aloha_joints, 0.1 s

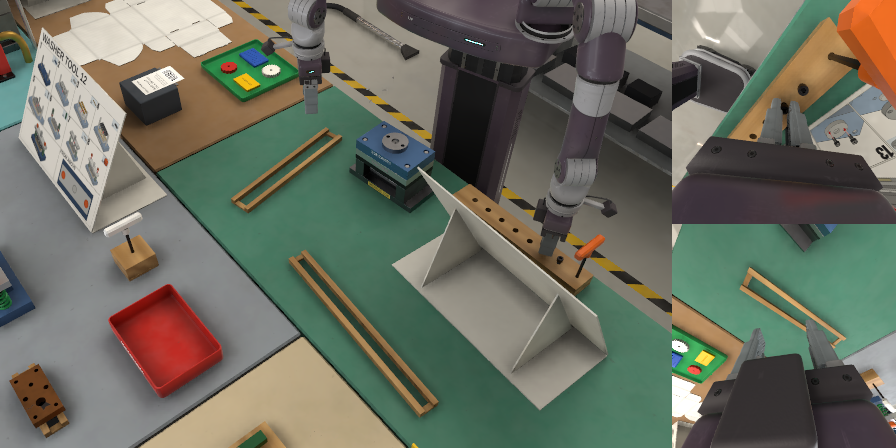R joints 3 15 49 94 1 22 -134, 396 -203 1032, 0 0 -100, 76 65 0, 60. L joints 34 52 31 84 0 13 -110, 378 402 901, 0 0 -100, 97 24 0, 12. Torso joints 877. Base. Camera 1384 559 1974, -55 -39 -74, -57 82 0
[0.592, 0.908, 0.548, 1.462, 0.007, 0.225, -1.924, 0.12, 0.049, 0.262, 0.851, 1.637, 0.013, 0.388, -2.345, 0.64, 0.877, 0.000, 0.000, 0.000]

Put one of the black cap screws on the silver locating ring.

[0.591, 0.895, 0.547, 1.471, 0.007, 0.229, -1.922, 0.00, 0.049, 0.262, 0.851, 1.637, 0.013, 0.388, -2.345, 0.64, 0.877, 0.000, 0.000, 0.000]
